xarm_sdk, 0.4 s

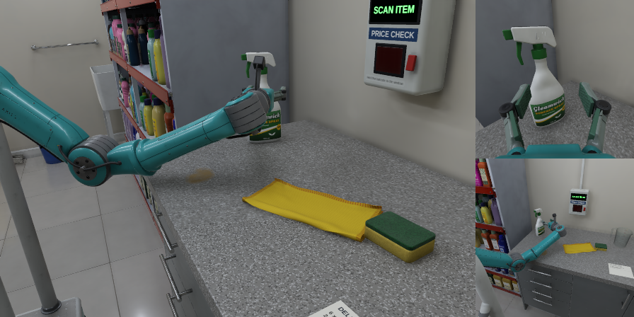R 1044 -233 1087, 63 78 -1, 78 -63 -5, 76. Camera 584 -1114 1298, 35 86 -38, 91 -40 -6
arm.set_servo_cartesian([1044.4, -232.8, 1087.1, -103.1, -87.1, -25.8])
arm.set_gripper_position(672)

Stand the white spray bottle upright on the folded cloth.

arm.set_servo_cartesian([1037.4, -207.9, 1092.0, -121.8, -89.8, -1.9])
